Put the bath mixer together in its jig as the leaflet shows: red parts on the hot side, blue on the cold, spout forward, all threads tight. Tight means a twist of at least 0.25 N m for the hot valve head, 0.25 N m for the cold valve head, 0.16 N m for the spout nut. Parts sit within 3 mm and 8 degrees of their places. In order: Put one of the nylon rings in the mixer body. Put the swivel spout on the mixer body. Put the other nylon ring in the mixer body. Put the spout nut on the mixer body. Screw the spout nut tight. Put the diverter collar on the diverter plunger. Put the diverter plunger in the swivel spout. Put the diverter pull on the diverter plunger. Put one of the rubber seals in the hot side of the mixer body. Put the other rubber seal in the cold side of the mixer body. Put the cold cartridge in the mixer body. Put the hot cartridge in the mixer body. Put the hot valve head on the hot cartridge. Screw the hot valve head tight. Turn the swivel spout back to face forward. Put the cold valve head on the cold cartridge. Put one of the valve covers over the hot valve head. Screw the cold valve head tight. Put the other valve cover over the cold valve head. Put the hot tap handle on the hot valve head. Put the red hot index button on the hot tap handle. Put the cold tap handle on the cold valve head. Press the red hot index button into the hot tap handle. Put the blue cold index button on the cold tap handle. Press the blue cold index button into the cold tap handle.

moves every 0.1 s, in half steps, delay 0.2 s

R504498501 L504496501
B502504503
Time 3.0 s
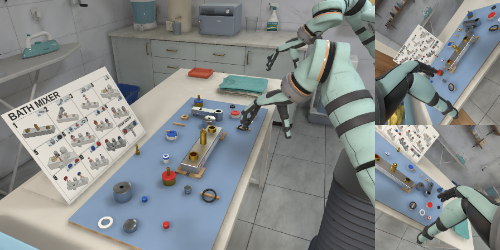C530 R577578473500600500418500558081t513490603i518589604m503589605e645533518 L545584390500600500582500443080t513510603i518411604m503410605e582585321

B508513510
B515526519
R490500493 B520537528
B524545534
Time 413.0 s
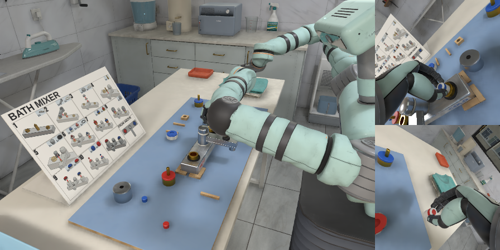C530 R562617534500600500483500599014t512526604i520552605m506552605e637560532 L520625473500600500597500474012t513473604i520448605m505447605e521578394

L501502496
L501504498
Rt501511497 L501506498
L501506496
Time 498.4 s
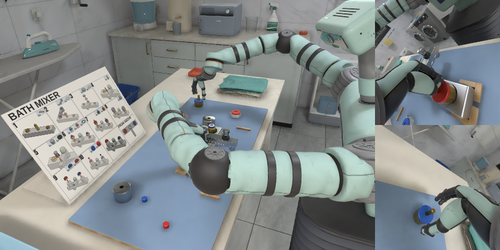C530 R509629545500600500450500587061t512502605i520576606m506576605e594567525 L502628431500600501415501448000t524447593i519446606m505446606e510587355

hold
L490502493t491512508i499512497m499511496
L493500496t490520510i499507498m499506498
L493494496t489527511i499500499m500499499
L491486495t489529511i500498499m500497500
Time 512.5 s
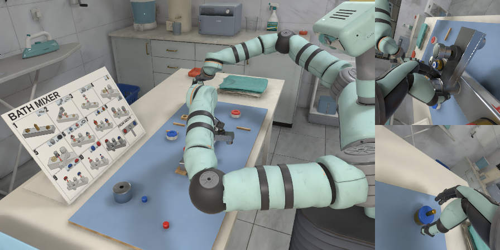C530 R509629545500600500450500587061t512502605i520576606m506576605e594567525 L507623452470595513461500408030t515481604i520439606m507439606e510601357

hold
hold
Lt497469488m498517493
hold
hold
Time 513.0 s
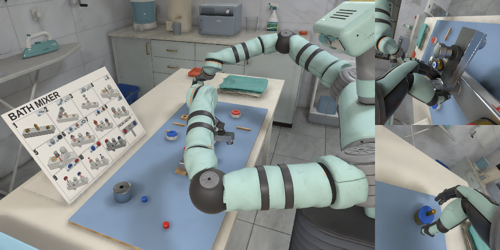C530 R509629545500600500450500587061t512502605i520576606m506576605e594567525 L507623452470595513461500408030t515481604i520439606m507439606e510601357

Lt498468487i498520494m498519493
hold
L498490499501500502500
L501490496504500507500
L504492495505500510500
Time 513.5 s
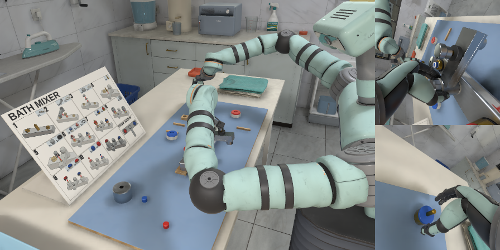C530 R509629545500600500450500587061t512502605i520576606m506576605e594567525 L507623452470594513461500408026t514480604i520441605m505441606e510601357

L506492495505500512500
L505494497505498512500
L505494497505498512500
L503494497505500510500
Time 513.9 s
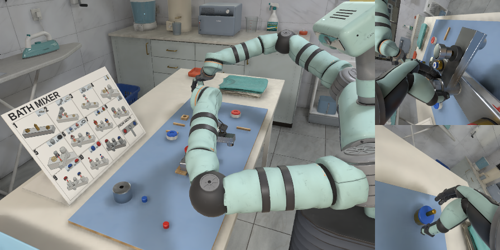C530 R509629545500600500450500587061t512502605i520576606m506576605e594567525 L508623452464592516460500408026t514480604i520441606m505441606e510602355

L503496497503500509500
L503498497503500509500
L503498497503500509500
L503498497504500507500
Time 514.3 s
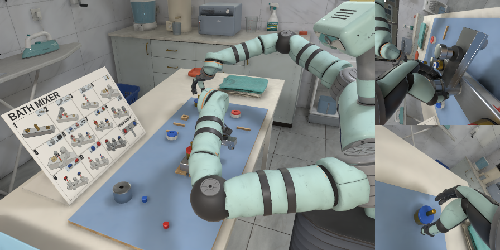C530 R509629545500600500450500587061t512502605i520576606m506576605e594567525 L510624451458589518461500408024t513479604i520442605m505442606e511603354

L503500497504500507500e504516499
L501500496502500507500
hold
hold
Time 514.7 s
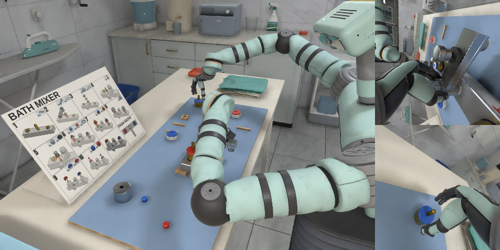C530 R509629545500600500450500587061t512502605i520576606m506576605e594567525 L511624451452585521461501408024t512479604i520442605m504442606e511605352

hold
hold
L499500498t500476492i499513496m500514494
Lt500492498i500505499m500505498
Lt500501500i500499500m500499500
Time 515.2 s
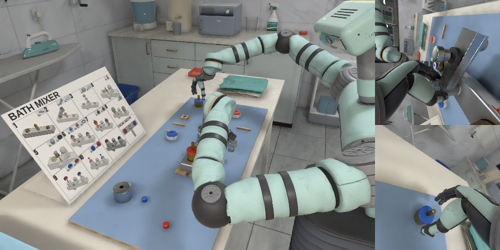C530 R509629545500600500450500587061t512502605i520576606m506576605e594567525 L511624451452585522461501408024t511479604i519442605m504442606e511606352

Lt500501500
Lt500501500i499498500m500498500
Lt500502500i499498500m500498500
Lt500506500i500495500m500495500
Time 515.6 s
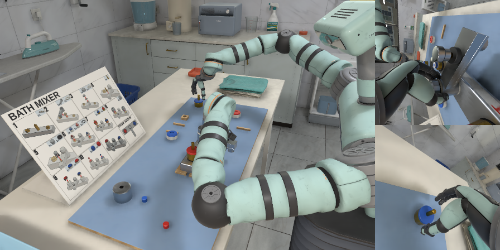C530 R509629545500600500450500587061t512502605i520576606m506576605e594567525 L511625450451585522461501408028t511481604i520440606m504440606e511606352

Lt501511500i500489500m501490500
Lt501511500i500487499m501489499
Li500493499m501493499
hold
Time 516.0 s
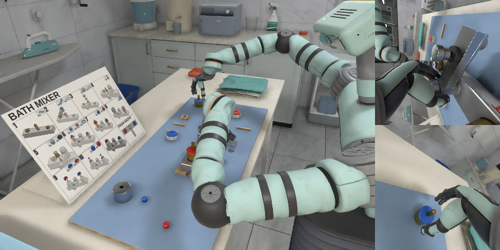C530 R509629545500600500450500587061t512502605i520576606m506576605e594567525 L510625451451585521461500408040t511487604i520434606m504434606e511606352

Lt501501500
hold
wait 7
L502484499496500493500
L503470497492500483500
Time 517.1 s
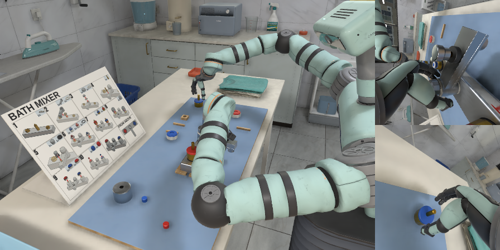C530 R509629545500600500450500587061t512502605i520576606m506576605e594567525 L510625451451585521461500408054t513494604i519427605m505427605e511606352

L501464496492500479500
L501464496492500479500t500501500m500499500
L498464491490500478500
L493466488488500476500t500502500i501498500m500498500
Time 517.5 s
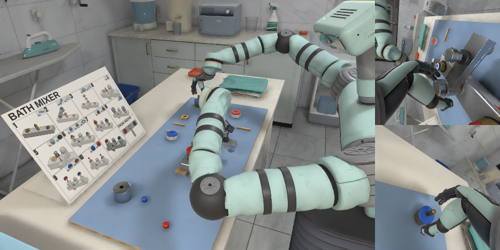C530 R509629545500600500450500587061t512502605i520576606m506576605e594567525 L511619450462591517461501408054t513494604i519427605m505427605e510599354

L489470482488500476500
L486474475490498476500
L482482463492492477500
L477490451492486477500
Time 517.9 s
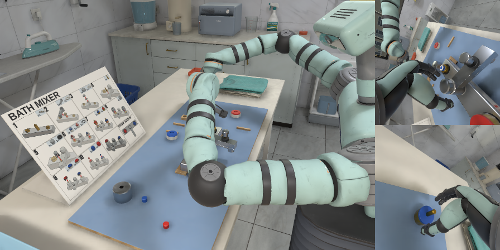C530 R509629545500600500450500587061t512502605i520576606m506576605e594567525 L510614448477597510461500408057t513496604i520426605m505426605e510594355

L474498446492482479500
L473506450493482481500
L478514460495486488500
L488520471499490496500
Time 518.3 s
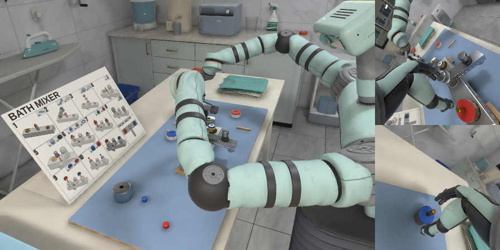C530 R509629545500600500450500587061t512502605i520576606m506576605e594567525 L505612438494600502470501405058t513496604i520425605m505425605e510591349

L494526479500490500500
L494526484499492502500
L499514489500496500500
hold
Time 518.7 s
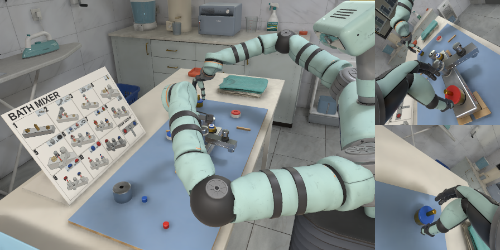C530 R509629545500600500450500587061t512502605i520576606m506576605e594567525 L502617431500600501479501402058t513496604i520425605m505425605e511594342

hold
hold
L500510500t500499500i500501500m500501500
L500522500t500497500i500503500m500503500
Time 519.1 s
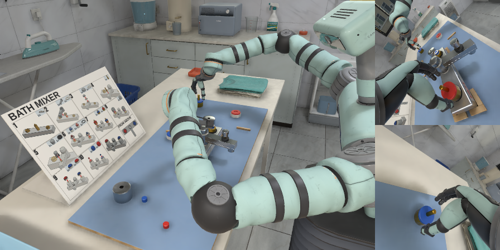C530 R509629545500600500450500587061t512502605i520576606m506576605e594567525 L501619430500600501481501402058t513496604i520425605m505425605e512595340

L501526498t500495501i499504501m500502500
L502526499t500497500m500502500
L502524499t500497500i500502500
L502522499t500493500i500504500m500503500
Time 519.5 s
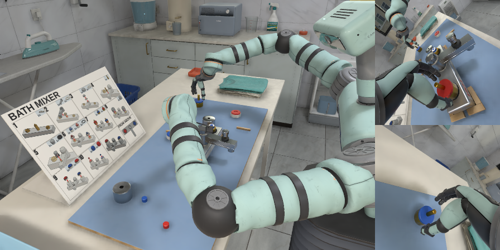C530 R509629545500600500450500587061t512502605i520576606m506576605e594567525 L501624430500600501481501402052t513493605i520428605m505427605e512598340

L502512499t500501500i501500500m500501500
Lt500502500i500499500
hold
hold
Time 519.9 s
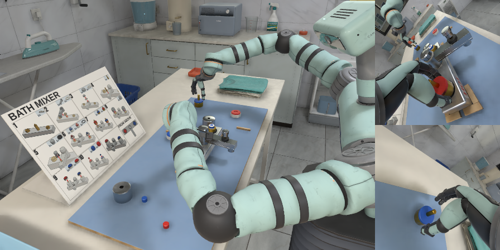C530 R509629545500600500450500587061t512502605i520576606m506576605e594567525 L501628430500600501480501402047t513490605i520431605m505429605e512600340

Lt500497500i500503500m500503500
Lt500495500i500505500m500505500
Lt500495500i500505500m500505500
Lt500496500i500505500m500505500
Lt500496500i500505500m500505500
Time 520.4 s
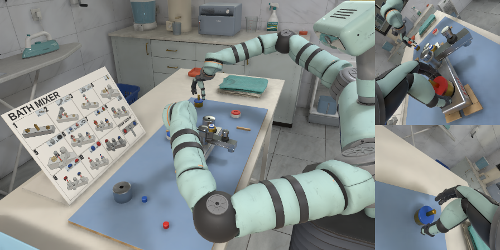C530 R509629545500600500450500587061t512502605i520576606m506576605e594567525 L501628430500600501480501402042t513488605i520434605m505433605e512600340

Lt500496500i500501500m500501500
Lt500499500i500501500m500501500
Lt501489498i499506499m500506498
Lt502478495i499512498m500512497
Lt502471491i498516496m500515495
hold
Lt503471491i498517496m500516495
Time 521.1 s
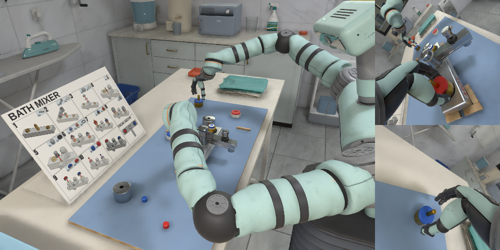C530 R509629545500600500450500587061t512502605i520576606m506576605e594567525 L501628430500600501480501402034t512484604i520437605m505437605e512600340

Lt502478495i499513498m500512497
Lt502480495i499512498m500511497
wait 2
L502496499500508500500
L502496499500516500500m499511497
L502498499499518502500t502476493i499513497m499513496
L502498499499518502500t502473492i499515497m500514496
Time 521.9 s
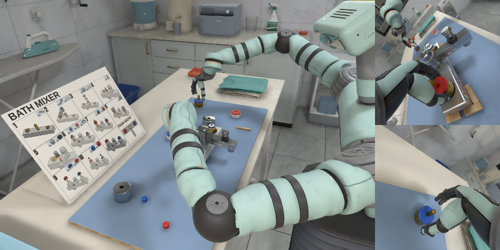C530 R509629545500600500450500587061t512502605i520576606m506576605e595567525 L501628430500600501478501402034t513484604i520437606m506437605e512600340

L503498497500518500500t501471490i498517496m500514495
L503498497500518500500
L503498497500512500500
Lt497471491
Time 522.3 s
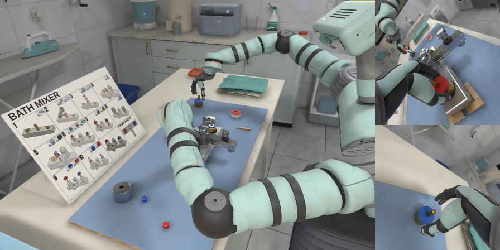C530 R509629545500600500450500587061t512502605i520576606m506576605e595567525 L501628430500600500466500406034t516484604i520437606m504438605e512601342

hold
hold
L503498497500506500500
L503498497500510500500t495471491m501513496
L502498499500512500500
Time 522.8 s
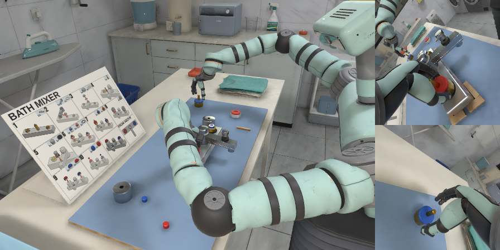C530 R509629545500600500450500587061t512502605i520576606m506576605e595567525 L500628430500600500461500408033t517483604i519436606m504438605e511601343

L502498499500512500500
L503498497500512500500t494471490i500517496
L503498497500512500500
L505498497500510500500
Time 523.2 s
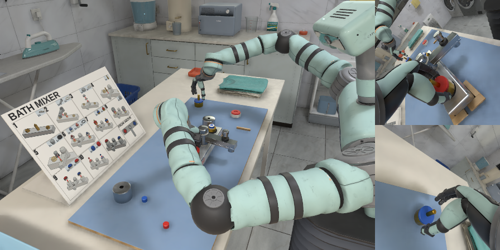C530 R509629545500600500450500587061t512502605i520576606m506576605e595567525 L500628431500600501454500411033t517483605i519436606m504439605e511601345

Lt493471490
L502498499
hold
Lt492472490m502513496
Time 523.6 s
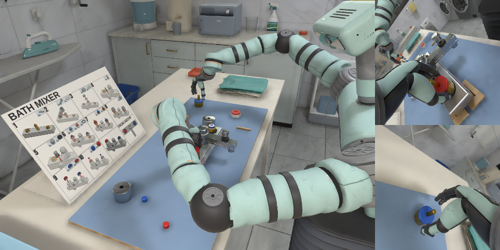C530 R509629545500600500450500587061t512502605i520576606m506576605e595567525 L500628430500600501450501413033t516483605i520437606m503439605e511601346

hold
Lt493470489i498518496
L503498497499508502500t494468488i498518495m502514495
L505498497499514502500
L502498499500516500500m501515495
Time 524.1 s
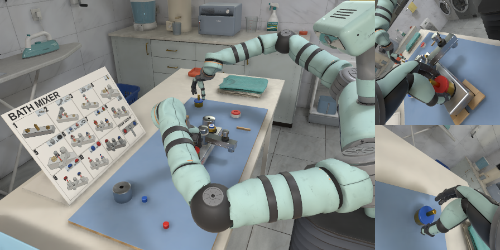C530 R509629545500600500450500587061t512502605i520576606m506576605e594567525 L500628430500600501449500414033t514483604i521437606m504438605e511602346

L503498497500516500500
hold
hold
hold
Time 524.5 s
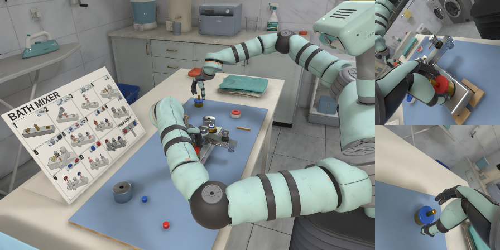C530 R509629545500600500450500587061t512502605i520576606m506576605e595567525 L500628430500600501442500418033t514483604i521437605m503438605e511602348

Lt496483496i499509498m501508498
Lt500501500i500501500m500501500
Li500499500m500499500
Lt499501500i500499500m500498500
Lt499501500i500498500m500498500
Lt500502500i500497500m500498500
Lt499509500i500492500m501492500
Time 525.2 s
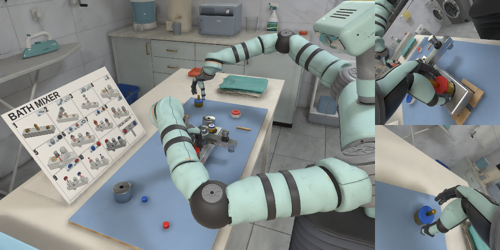C530 R509629545500600500450500587061t512502605i520576606m506576605e595567525 L500628430500600501442500419038t514486605i521435605m503436605e511602348

Lt499508500i499493500m502490500
Lt499505500i499497500m502495500
hold
hold
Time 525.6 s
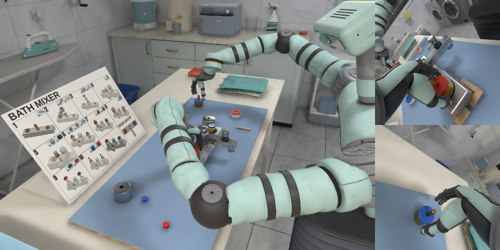C530 R509629545500600500450500587061t512502605i520576606m506576605e594567525 L500628430500600501441500419053t513493605i521428605m504427606e511602348

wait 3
L502478501
L502460501
L505456497
L509454497
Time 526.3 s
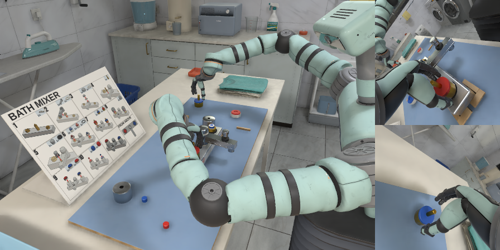C530 R509629545500600500450500587061t512502605i520576606m506576605e594567525 L500625431500600501441500419053t513493605i520428605m505428606e511601349

L515456498500496500500
L523458500500490500500
L533464501500488500500
L543470502501490498500
